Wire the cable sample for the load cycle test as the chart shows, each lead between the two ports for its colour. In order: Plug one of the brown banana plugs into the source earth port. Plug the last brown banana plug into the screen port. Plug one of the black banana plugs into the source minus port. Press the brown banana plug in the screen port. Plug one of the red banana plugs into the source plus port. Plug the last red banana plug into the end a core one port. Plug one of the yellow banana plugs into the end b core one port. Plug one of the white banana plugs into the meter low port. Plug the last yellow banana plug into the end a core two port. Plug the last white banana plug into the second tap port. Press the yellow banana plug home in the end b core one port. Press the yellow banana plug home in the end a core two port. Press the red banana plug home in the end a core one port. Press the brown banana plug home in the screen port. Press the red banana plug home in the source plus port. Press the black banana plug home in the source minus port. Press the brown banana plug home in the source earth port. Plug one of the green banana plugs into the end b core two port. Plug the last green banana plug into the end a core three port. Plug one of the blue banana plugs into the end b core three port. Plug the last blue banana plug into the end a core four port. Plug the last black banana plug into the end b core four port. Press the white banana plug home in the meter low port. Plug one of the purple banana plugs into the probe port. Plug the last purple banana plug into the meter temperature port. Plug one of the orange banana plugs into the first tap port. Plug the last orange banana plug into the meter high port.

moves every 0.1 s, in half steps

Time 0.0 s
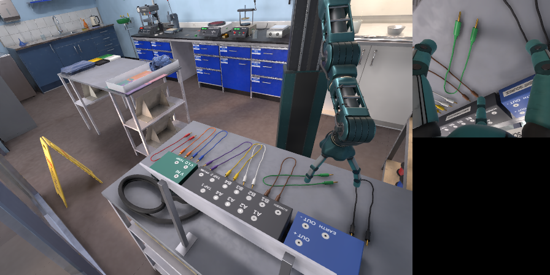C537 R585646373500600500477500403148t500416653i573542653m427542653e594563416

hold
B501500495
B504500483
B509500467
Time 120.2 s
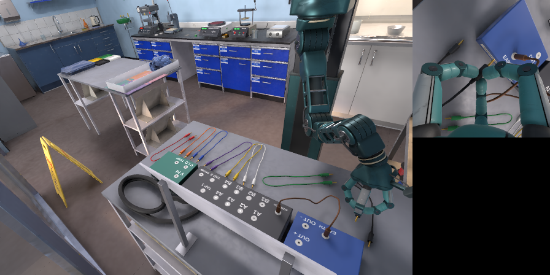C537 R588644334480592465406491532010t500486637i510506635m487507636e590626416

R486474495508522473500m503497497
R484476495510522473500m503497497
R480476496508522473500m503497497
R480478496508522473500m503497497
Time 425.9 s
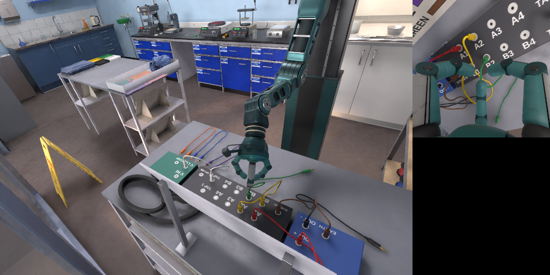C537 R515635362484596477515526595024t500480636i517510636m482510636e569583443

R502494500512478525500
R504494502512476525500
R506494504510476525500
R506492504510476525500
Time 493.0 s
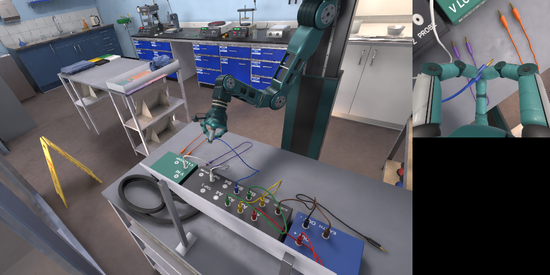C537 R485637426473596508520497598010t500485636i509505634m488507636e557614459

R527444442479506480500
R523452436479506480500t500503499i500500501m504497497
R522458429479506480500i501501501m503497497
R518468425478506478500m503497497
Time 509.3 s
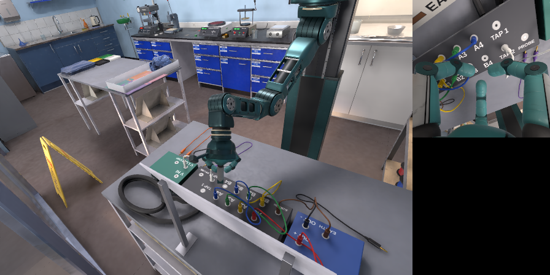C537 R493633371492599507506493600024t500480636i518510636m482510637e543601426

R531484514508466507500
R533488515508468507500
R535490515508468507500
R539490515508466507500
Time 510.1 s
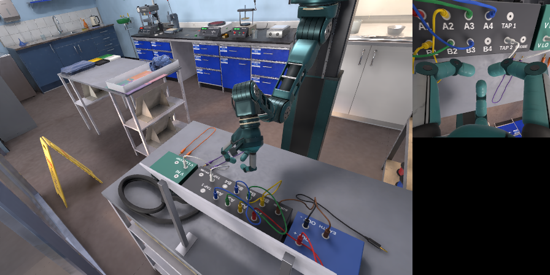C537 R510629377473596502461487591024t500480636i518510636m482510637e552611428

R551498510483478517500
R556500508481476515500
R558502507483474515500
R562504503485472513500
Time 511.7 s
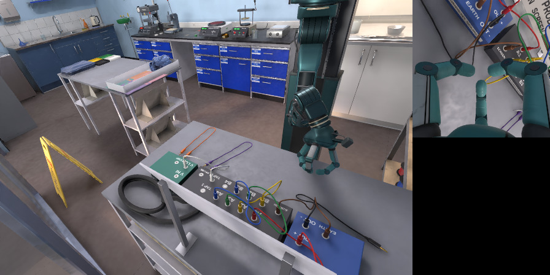C537 R567636364469579447405481526024t500480636i518510636m482510637e584633444

R559518461503464510500
R553518460503466510500
R551518460503466510500
R549520458503466510500
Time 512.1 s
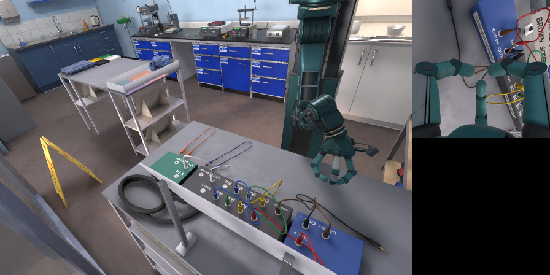C537 R578640356476579443404473504024t500480636i518510636m482510637e587631439

R548518456501466510500
R544520455501466508500
R540520455501466508500
R535520457501464508500
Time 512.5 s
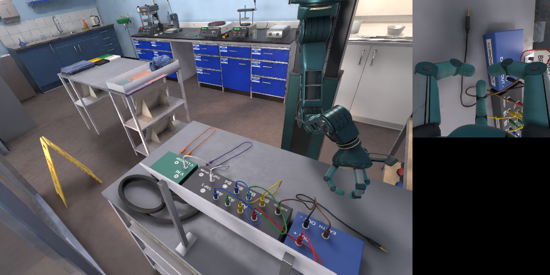C537 R588645345487578439409466476024t500480636i518510636m482510637e589628433

R533520456501464508500
R532518456503466508500
R530518456504466506500
R526518456502464506500
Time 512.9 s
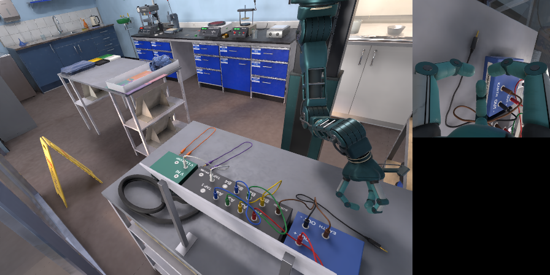C537 R595649335498579439421462453024t500480636i518510636m482510637e590623424

R524516456500464504500
R519514461504466504500
R517512465508466503500
R516510469512466501500
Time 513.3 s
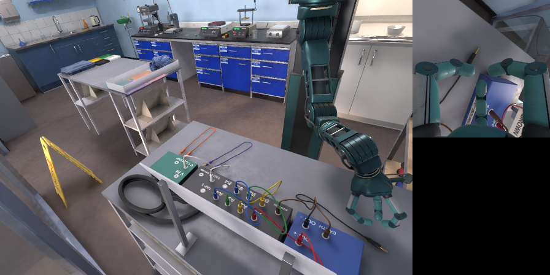C537 R599652328510581442435461435024t500480636i518510636m482510637e589614414

R512508473514468501500
R508506479512476499500
R505502488508484499500
R502500496504492500500
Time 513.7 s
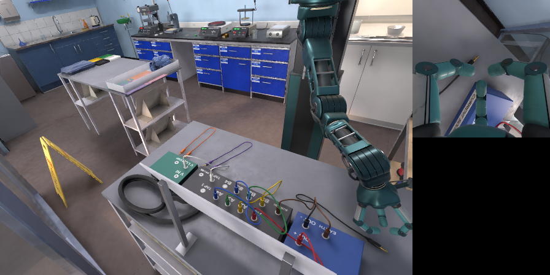C537 R602654323521585452449468420024t500480636i518510636m482510637e588601403

R500500500502496500500
hold
hold
R500502500
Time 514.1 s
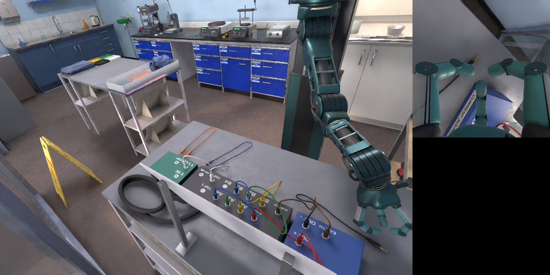C537 R602654323522586453450468420024t500480636i518510636m482510637e588599402

R500510500e500512500
R500526500e500528500
R500540500e500542500
R500542500e500546500
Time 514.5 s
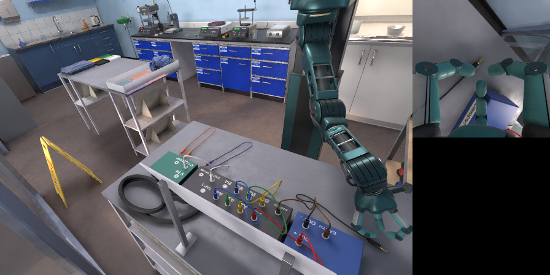C537 R602660323522586453450468420024t500480636i518510636m482510637e588604402

R500536500e500538500
R500520500e500522500
hold
hold
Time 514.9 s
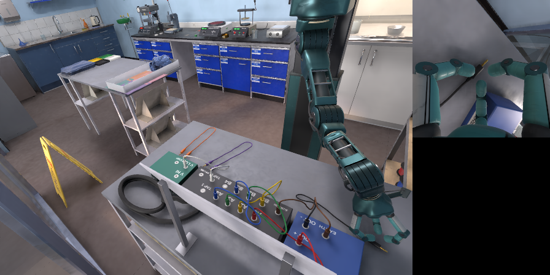C537 R602664323522586453450468420024t500480636i518510636m482510637e588610402

hold
hold
R498510500500502500500
R496520500
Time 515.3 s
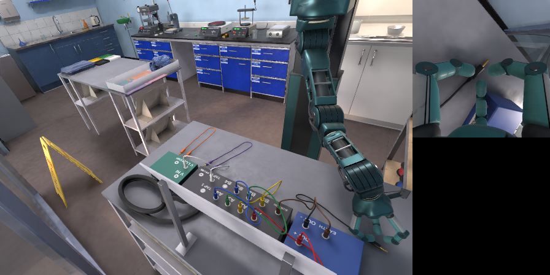C537 R602665323521586453449469420024t500480636i518510636m482510637e588610402

R496522498
R496516498
R496514498
R498512500502500498500
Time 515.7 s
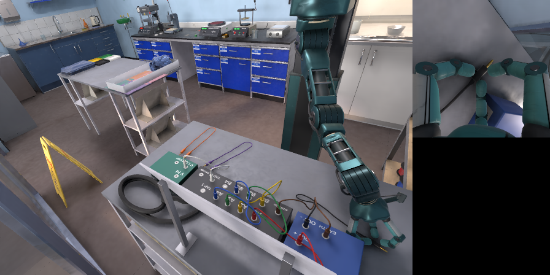C537 R601669323521586453449469420024t500480636i518510636m482510637e587609402

R498508500
hold
R500502500500500498500
hold
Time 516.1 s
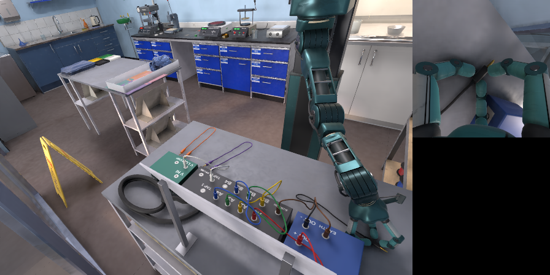C537 R601669323523586454448470420024t500480636i518510636m482510637e587607401

hold
R500504500t500503501i498499501m503499500
R500506500t500505501i496498501m504497500
Ri496498500
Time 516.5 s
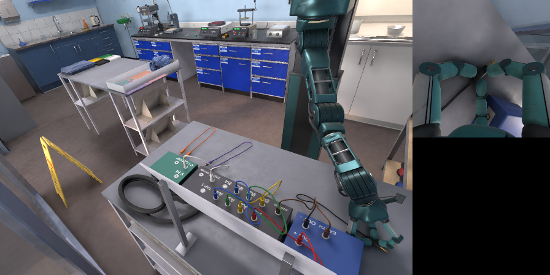C537 R601670323523586454448470420018t500484636i516509637m485509637e587607400

Rt500504500i495497500m505497500
Rt500500499i498499499m501499499
Rt500502498i497498497m504498497
Ri497498497m504498496
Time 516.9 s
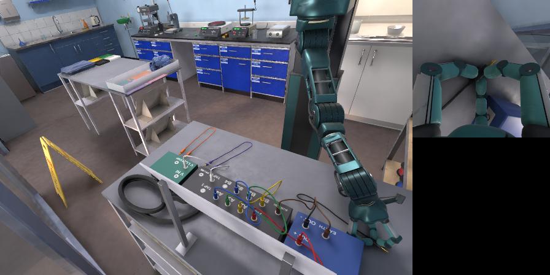C537 R601670323523586454448470420012t500485636i512507635m487508636e587607400

Rt500503499i497498498
Rm504498498
hold
hold
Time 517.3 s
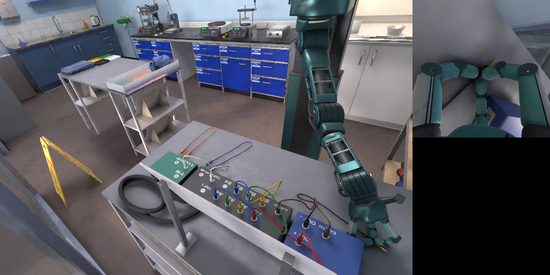C537 R601670323523586454448470420010t500486636i509505634m487508636e587607400

R498496498
R498488498
R500482498m503498498
R500480500t500501499i502501501m502499499
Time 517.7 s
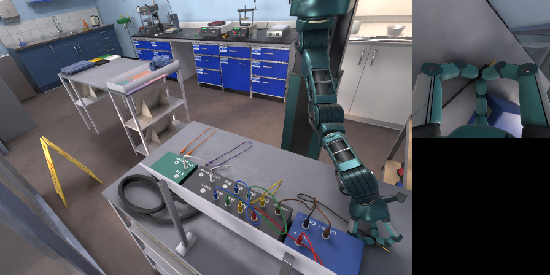C537 R601667323523586454448470420010t500486636i509505634m487508636e587607401

R500478500
R500480502
hold
R500496500
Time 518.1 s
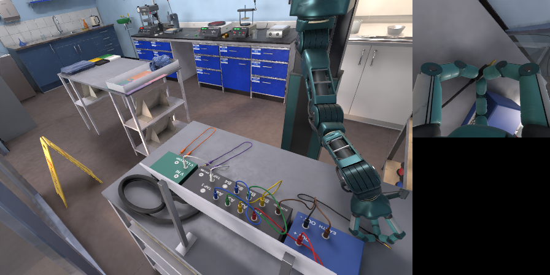C537 R601664323523586454448470420011t500486636i511506635m487508636e587608401

hold
hold
hold
R500492500e500490500
R500476500e500476500
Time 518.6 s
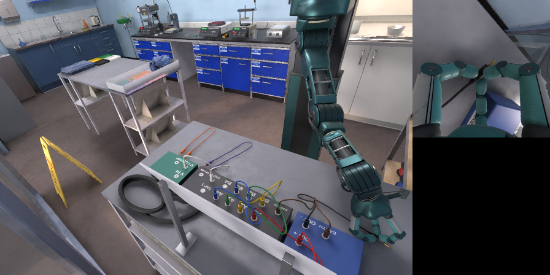C537 R601663323523586454448470420012t500486636i511506635m487508636e587607401

R500460500e502464500
R500448502e502460500
R500450502e502458500
R500454500e500458500
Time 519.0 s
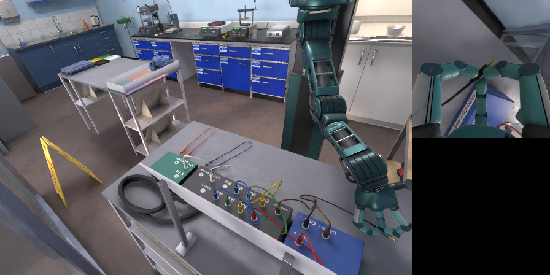C537 R601653323522586453448470420012t500486636i511506635m487508636e587599401

R500462500e500460500
R500462500e500460500
R500466500e500460500
R500478500e500464500
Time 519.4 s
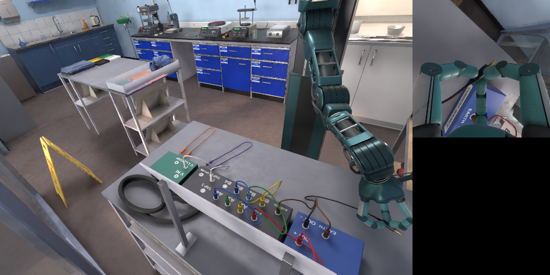C537 R601646323523586453448470420012t500486636i511506635m487508636e587590401

hold
R500498500
hold
hold
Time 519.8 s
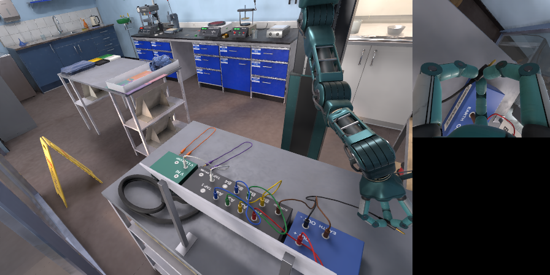C537 R601644323523586453448470420012t500486636i511506635m487508636e587588401

hold
R499496510496508500500
R498494520492516499500
R495492534488524497500
